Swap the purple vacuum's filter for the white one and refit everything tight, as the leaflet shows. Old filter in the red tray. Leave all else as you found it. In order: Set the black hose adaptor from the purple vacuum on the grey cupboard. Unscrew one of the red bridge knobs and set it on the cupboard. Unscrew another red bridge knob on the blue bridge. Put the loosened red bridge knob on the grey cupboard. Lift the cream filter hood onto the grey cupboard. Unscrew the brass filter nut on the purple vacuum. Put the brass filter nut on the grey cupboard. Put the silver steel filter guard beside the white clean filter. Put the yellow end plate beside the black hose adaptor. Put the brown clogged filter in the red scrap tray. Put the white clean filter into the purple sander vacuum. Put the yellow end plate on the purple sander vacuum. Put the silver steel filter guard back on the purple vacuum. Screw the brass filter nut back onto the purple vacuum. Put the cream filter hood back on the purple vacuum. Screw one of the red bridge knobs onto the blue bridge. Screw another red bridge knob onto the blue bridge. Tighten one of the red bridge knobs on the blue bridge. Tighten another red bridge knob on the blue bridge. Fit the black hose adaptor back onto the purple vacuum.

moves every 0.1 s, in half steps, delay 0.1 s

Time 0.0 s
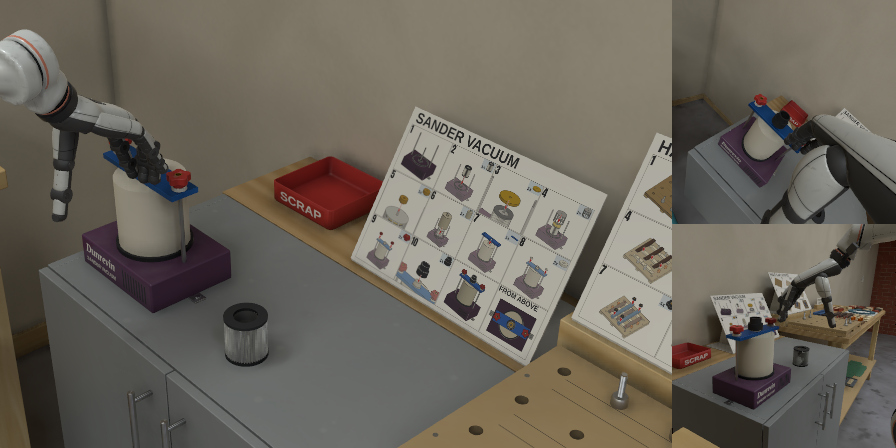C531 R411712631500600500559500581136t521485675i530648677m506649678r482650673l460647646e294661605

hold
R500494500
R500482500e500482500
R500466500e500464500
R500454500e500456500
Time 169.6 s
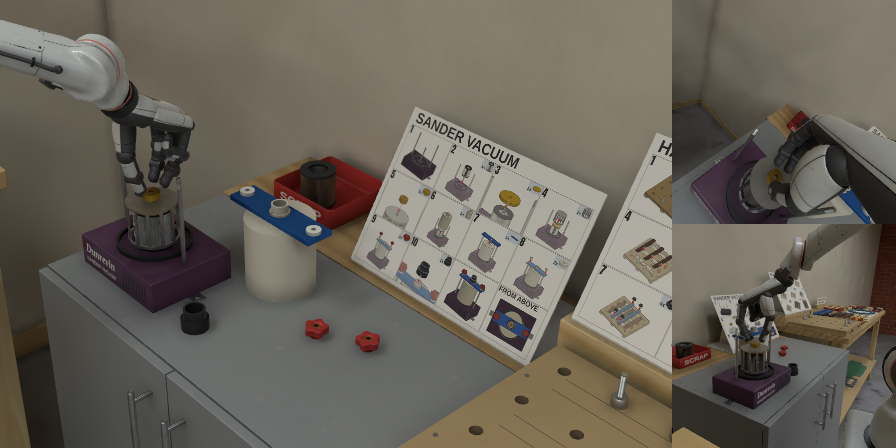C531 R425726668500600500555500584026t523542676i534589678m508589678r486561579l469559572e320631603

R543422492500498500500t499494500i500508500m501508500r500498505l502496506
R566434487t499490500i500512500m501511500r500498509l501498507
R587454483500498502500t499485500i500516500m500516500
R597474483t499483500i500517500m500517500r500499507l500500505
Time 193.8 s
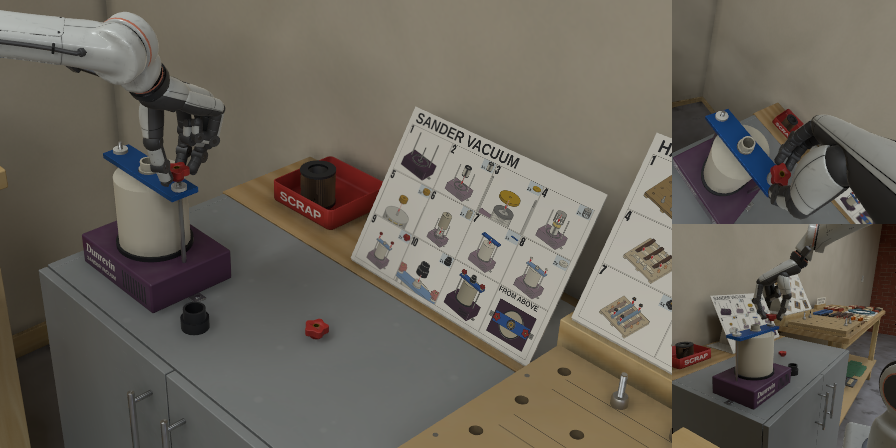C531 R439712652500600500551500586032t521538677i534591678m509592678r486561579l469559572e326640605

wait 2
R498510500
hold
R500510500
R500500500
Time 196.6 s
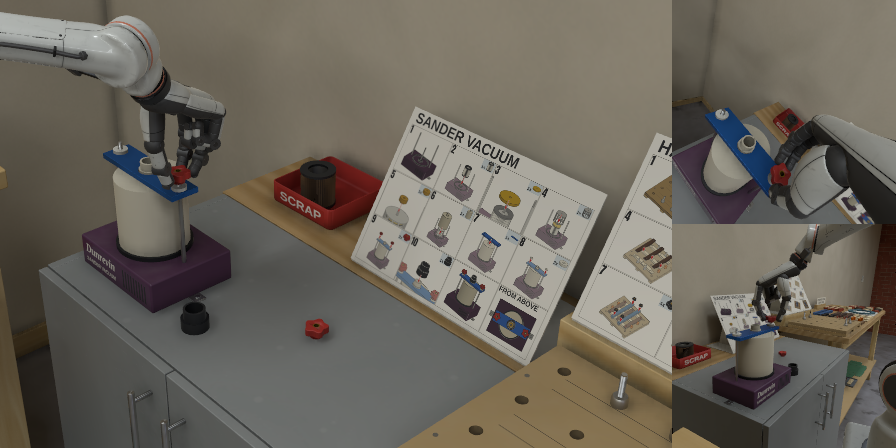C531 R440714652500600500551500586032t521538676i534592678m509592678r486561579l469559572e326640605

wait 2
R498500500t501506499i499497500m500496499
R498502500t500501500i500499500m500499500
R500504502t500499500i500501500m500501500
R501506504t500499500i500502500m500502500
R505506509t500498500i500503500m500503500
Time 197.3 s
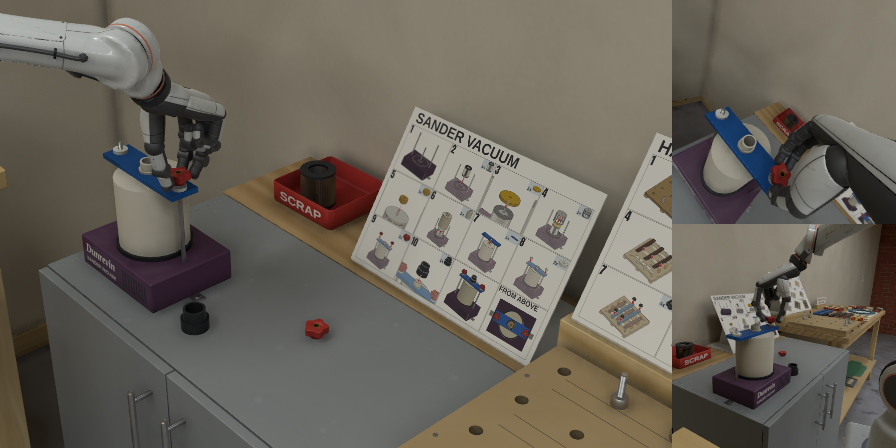C531 R440715652500600500551500586035t521537677i534593678m509593678r486561579l469559572e326640605

R506504517t500498500i500503500m500503500
R498500532t500496500i500506500m500507500r500499502l500499502
R492502547t501499499r500497509l501497508
R503502555t503504499i500504500r500499507l500499506
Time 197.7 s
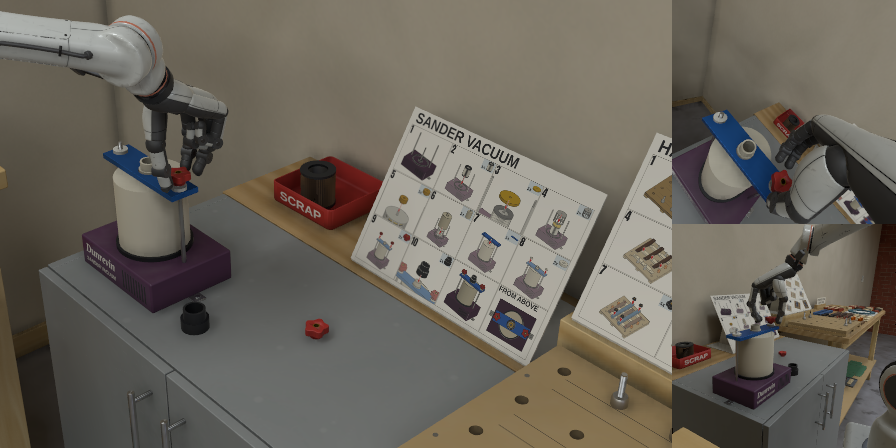C531 R440715657500600499551501586054t519523677i534598678m509599678r486560581l469559573e328640605

R521502551t503511499r500499504l500499503
R542500532t499516498r500500503l501498504
R553500509t494515498l502498505
R547500478t489511498r500500503l501499505
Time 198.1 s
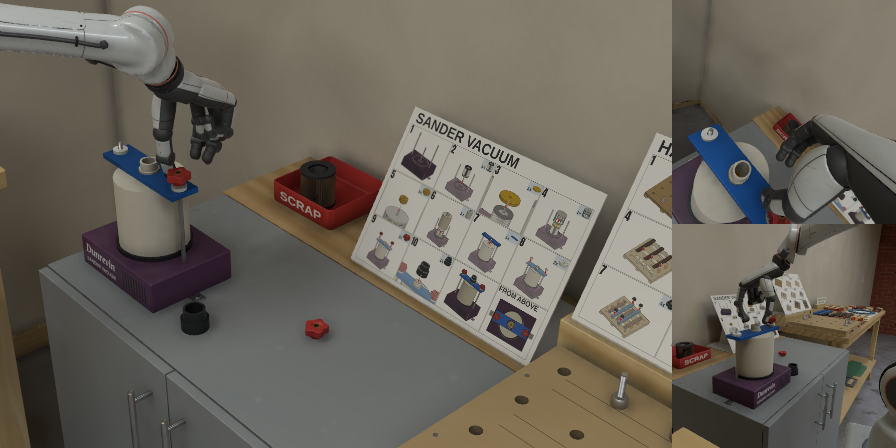C531 R444715666499600499552501586048t531532676i534601678m509602678r486558588l469555581e333641607

R530502456t487502500r500500503
R503502446t489494501r500500503
R479502449t493488502r500499502
R456502466t499485503r500499502
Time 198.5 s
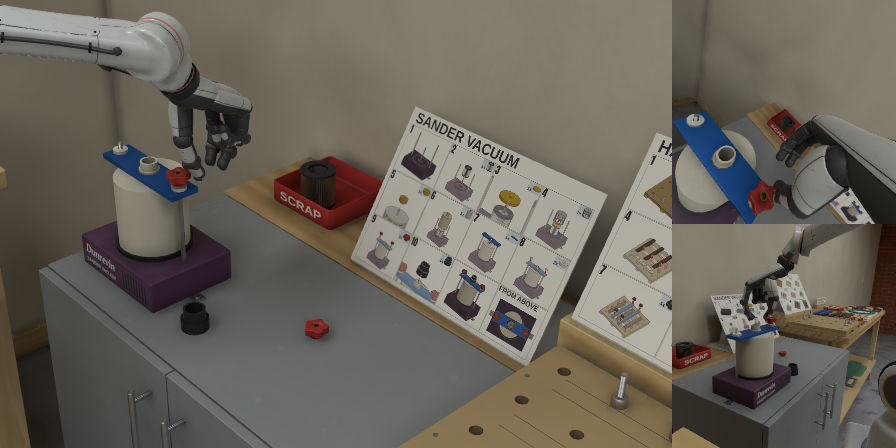C531 R449715658500600500551500586035t515545673i534601678m509602678r486558592l470555584e337641607

R449502489t504484503
R453500518t509489503
R468500540t513495502
R495500552t513503501
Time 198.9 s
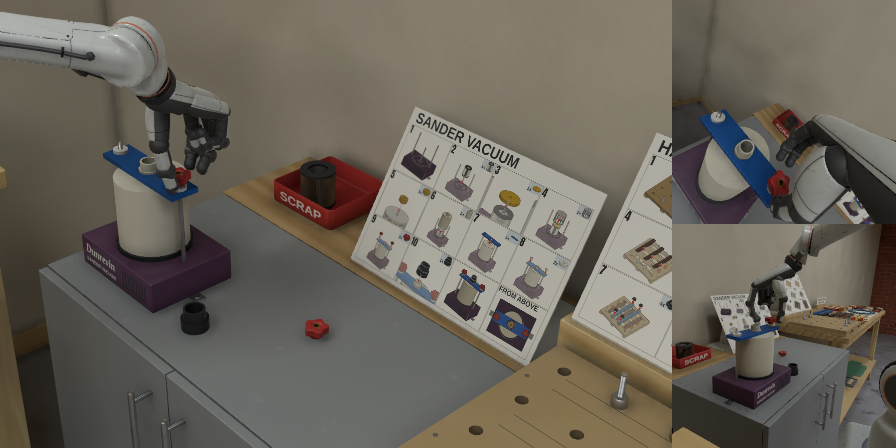C531 R440715657500600500551500586059t513521677i534601678m509602678r486557594l470555584e328640605

R520502549t511511500
R540502532t504516499
R551500511t497518498
R545500480t493512498
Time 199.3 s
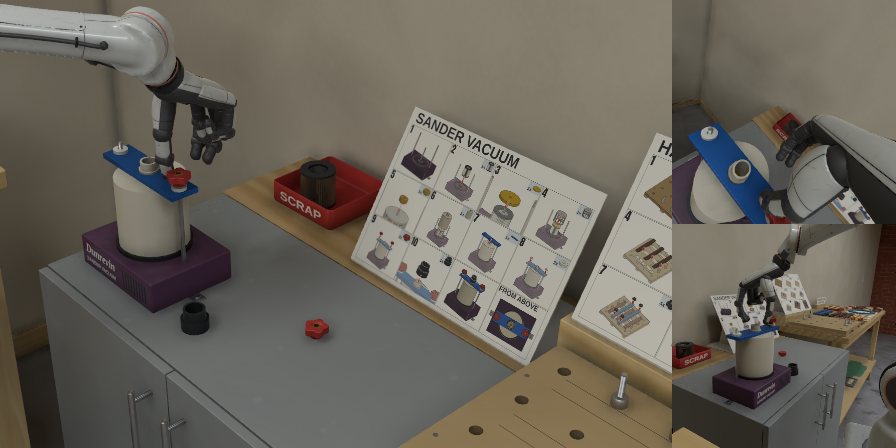C531 R444716666499600500552501586052t534528677i534601678m509602678r486557594l470555584e333641607

R530500458t490504499
R503500446t488496501
R479502445t488488502
R459504462t492480504
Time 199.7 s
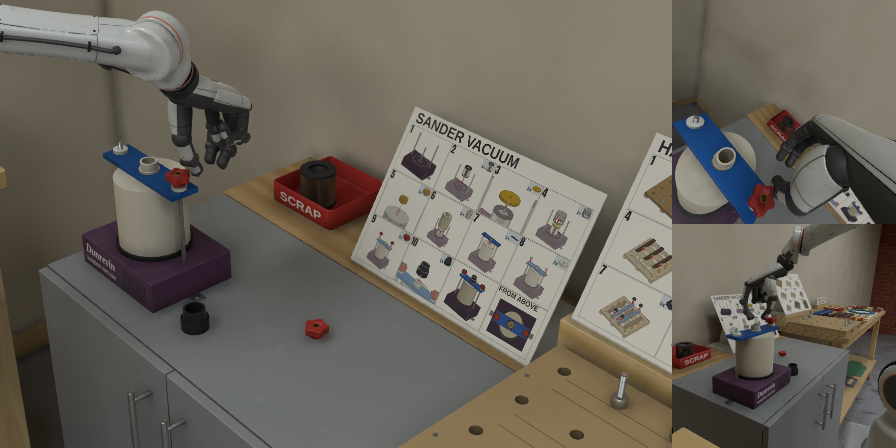C531 R449715659500600500551500586028t520552672i534601678m509602678r486557594l470555584e337641607

R447506487t500474505
R451504518t507477504
R466504540t512489502
R495500550t512499501
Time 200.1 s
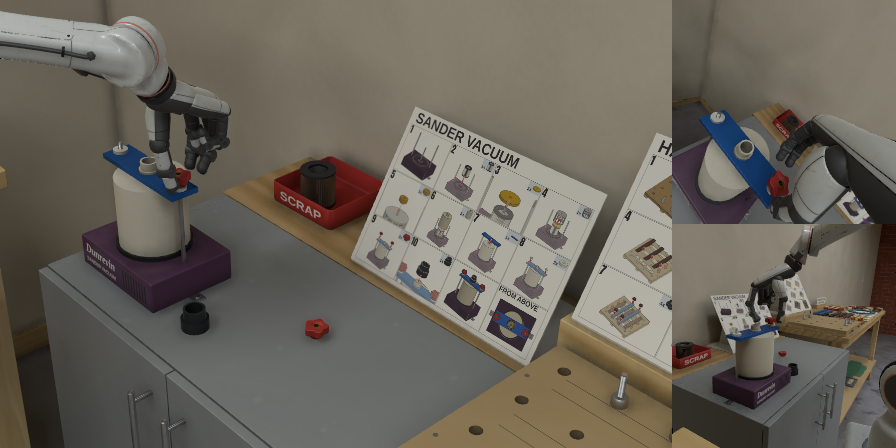C531 R440715658500600500551500586063t514517677i534601678m509602678r486557594l470555584e328640605

R520500549t511507501
R538500531t506515500
R549502511t498520499
R545502482t494517499
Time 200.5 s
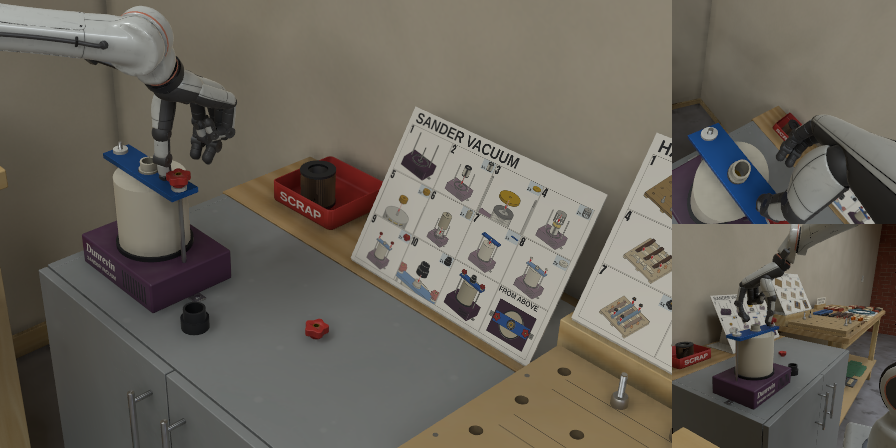C531 R444715666499600500552501586059t535521678i534601678m509602678r486557594l470555584e333641607

R534502456t491510499
R508502443t488500501
R481504443t485490502
R455504458t486480504
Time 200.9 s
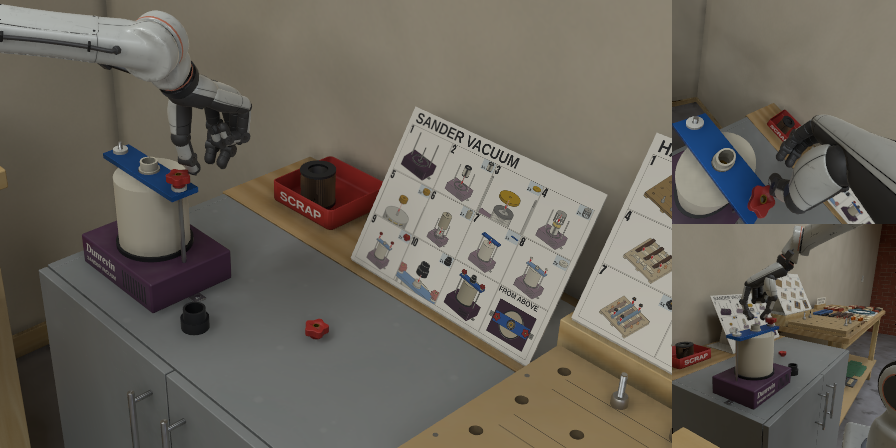C531 R449715659500600500552500586026t526554672i534601678m509602678r486557594l470555584e337641607

R443506470t492471505
R455506488t501467506
R478506499t508478503
Rt508494501
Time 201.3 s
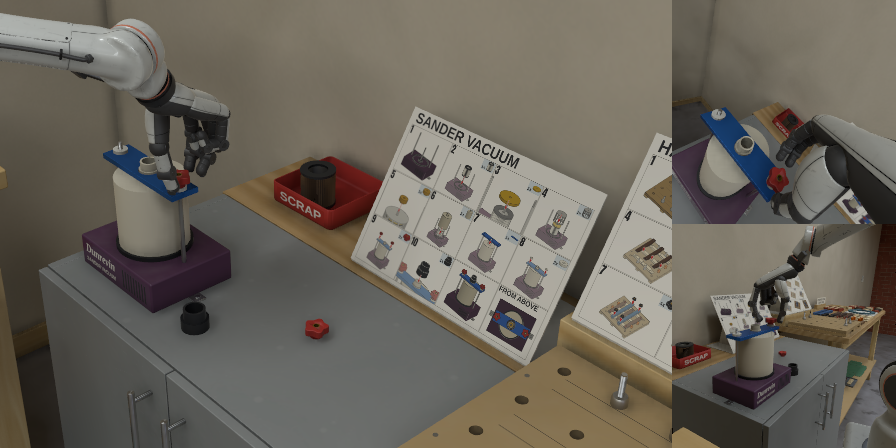C531 R441716654500600500551500586057t514523677i534601678m509602678r486557594l470555584e328641605

Rt507507500
Rt506510500
Rt503509499
R498496500
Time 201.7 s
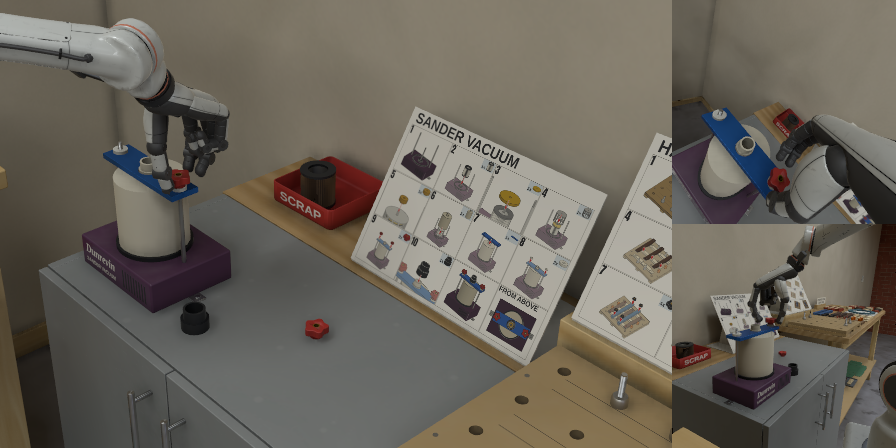C531 R441716654500600500551500586052t521528677i534601678m509602678r486557594l470555584e328640605

R498494500
R500490500t501504500
R500478500
R500466500
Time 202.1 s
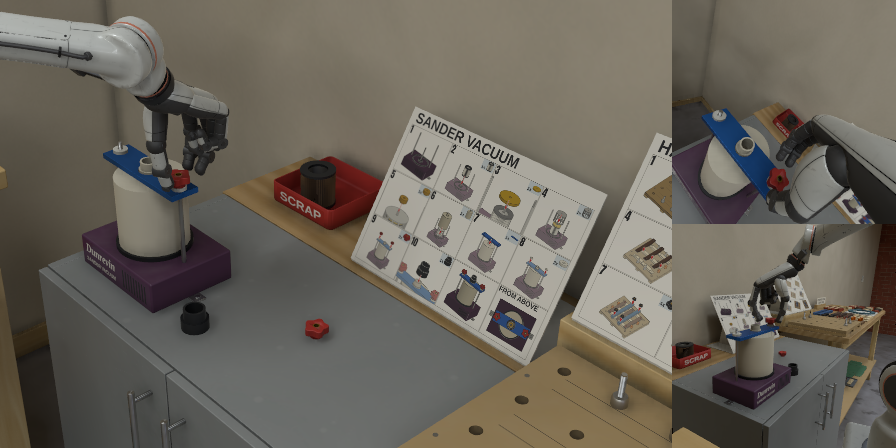C531 R441714654500600500551500586050t521530677i534601678m509602678r486557594l470555584e328640605

R509460495500504500500t500505499
R522468487500508500500t500502499
R544490474500514500500t500499500
R564514462500520500500
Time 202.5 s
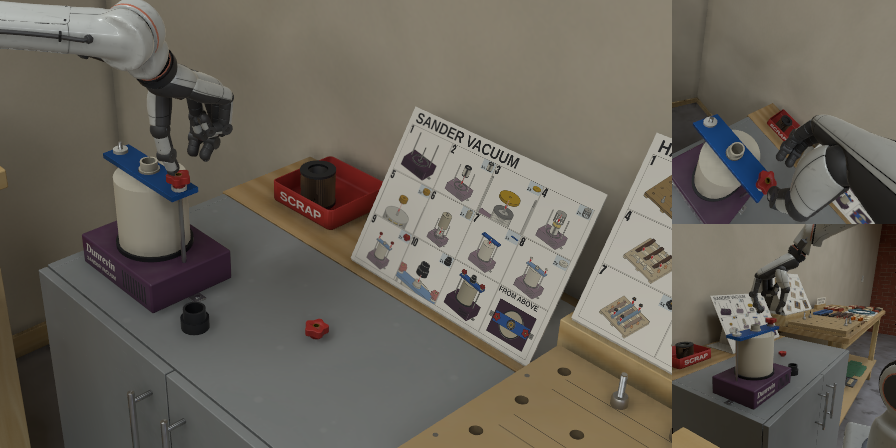C531 R444707652500600500554500584046t522534676i534601678m509602678r486557594l470555584e328640605

R575534453500524500500
R579544452500524500500
R579552454500524498500
R577558454498526498500
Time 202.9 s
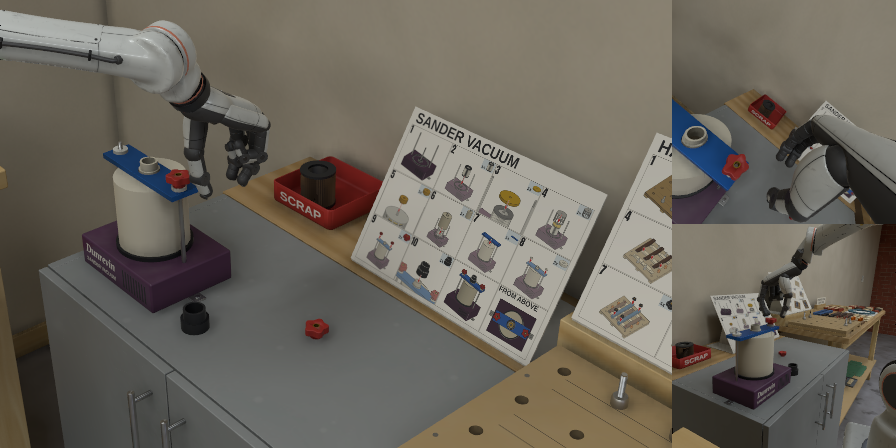C531 R463716642499600501570501572048t522532677i534601678m509602678r486557594l470555584e342642606

R575560453498526498500
R574562455499526496500
R570566457499524496500
R566568458499524496500
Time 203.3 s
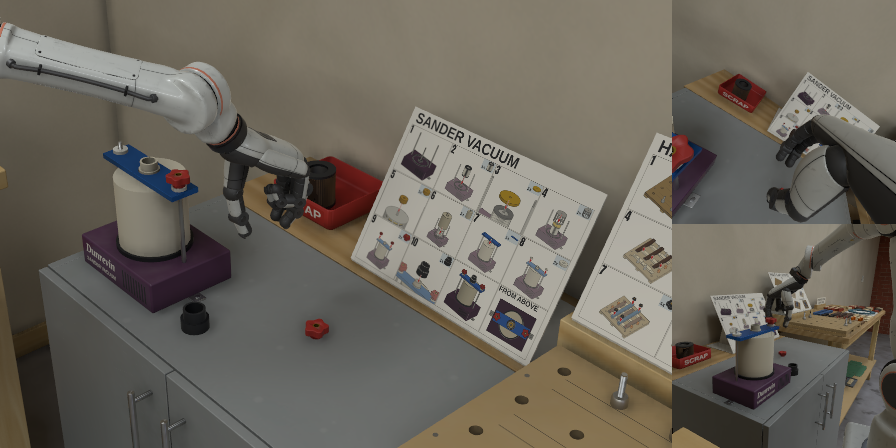C531 R477728633499600500581501559048t522532677i534601678m509602678r486557594l470555584e352645606

R564572460499524496500
R564576462499522496500
R557580465498522498500
R548582470498520498500
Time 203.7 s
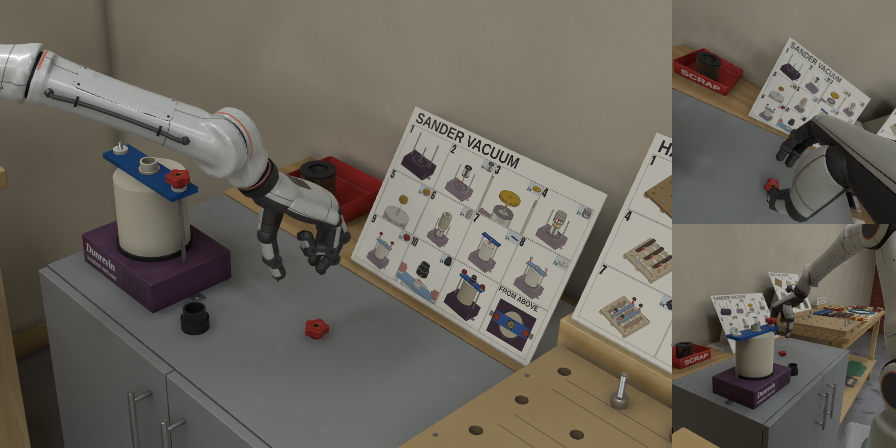C531 R492744625499600500589501545048t522532677i534601678m509602678r486557594l470555584e365650605

R533572480499516496500
R518560488499512496500
R507540495
R500524500
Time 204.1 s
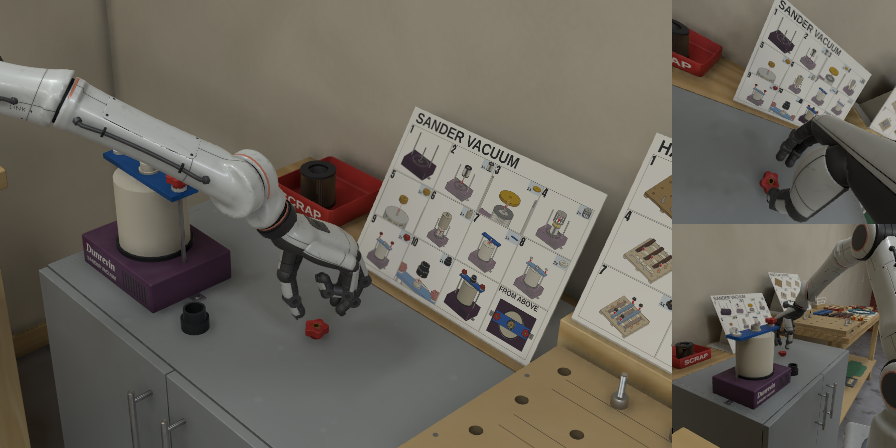C531 R499760621499600500594501535048t522532677i534601678m509602678r486557594l470555584e375656604

R498510502
R496502501500500498500
hold
hold
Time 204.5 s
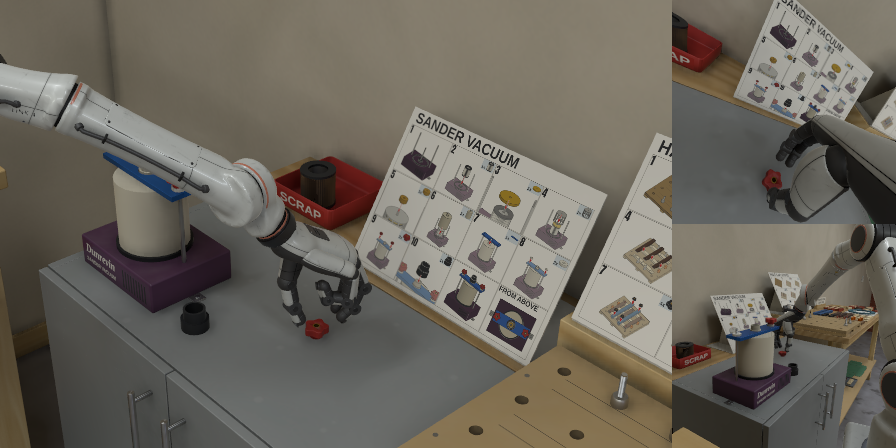C531 R499761621500600500594500535048t522532677i534601678m509602678r486557594l470555584e375656604

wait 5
R496496501
hold
hold
hold
R496508499
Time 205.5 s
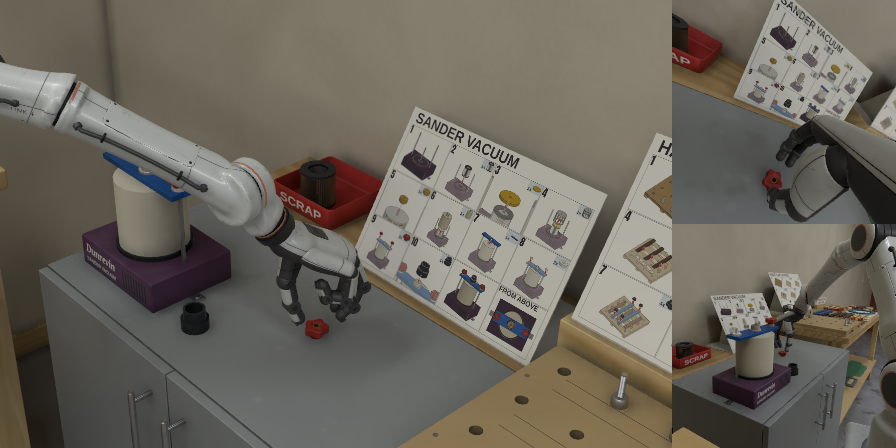C531 R498761621500600500594500535048t522532677i534601678m509602678r486557594l470555584e375656604

R492518497
R492524497
R496522499t500503500i500497500m500496500
R498518502t500505500i500495500m500494500
